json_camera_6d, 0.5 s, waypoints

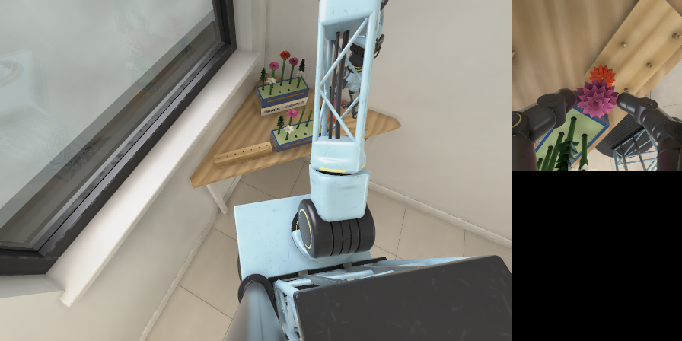R 397 -329 966, 2 43 90, 78 56 -29, 46, tips 0 -36 176, 30 104 172, 0 33 178, -30 99 175. Camera 1667, 0 -43 -90
{"arm": {"position": [0.397, -0.329, 0.966], "rotation": [0.626, -0.709, 0.326, 0.780, 0.556, -0.287], "gripper": 0.046, "thumb": [0.000, -0.036, 0.176], "index": [0.030, 0.104, 0.172], "middle": [0.000, 0.033, 0.178], "ring": [-0.030, 0.099, 0.175]}}

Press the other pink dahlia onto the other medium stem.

{"arm": {"position": [0.298, -0.337, 0.892], "rotation": [0.684, -0.658, 0.315, 0.730, 0.607, -0.314], "gripper": 0.031, "thumb": [0.000, -0.025, 0.174], "index": [0.030, 0.099, 0.175], "middle": [0.000, 0.018, 0.174], "ring": [-0.030, 0.095, 0.176]}}
